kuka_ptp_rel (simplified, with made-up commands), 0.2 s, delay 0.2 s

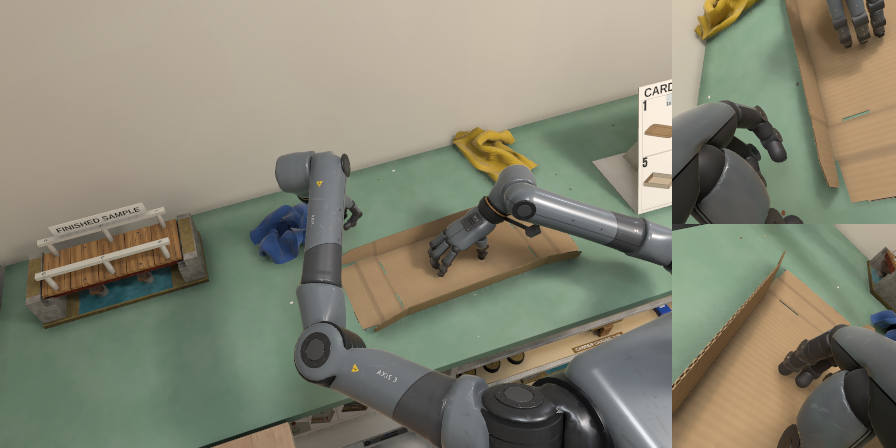R joints 36 33 -40 105 69 -72 -31, 517 -2 16, 2 2 -100, 8 100 3, 89, tips 17 -6 124, 28 99 125, 6 99 125, -17 99 121. L joints 55 46 -34 74 80 -88 -43, 652 248 106, -7 24 -97, -31 92 25, 29, tips 17 -15 108, 27 -77 109, 6 -44 75, -13 -40 66. Torso joints 656. Camera -50 464 1027, 60 -19 -77, -38 -92 -7

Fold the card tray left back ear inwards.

R: GRIP(73.9)
L: PTP_REL {A1 0.50, A2 -0.05, A3 -0.20, A4 -1.26, A5 0.45, A6 -0.95, A7 -3.01}
L: GRIP(29.1)
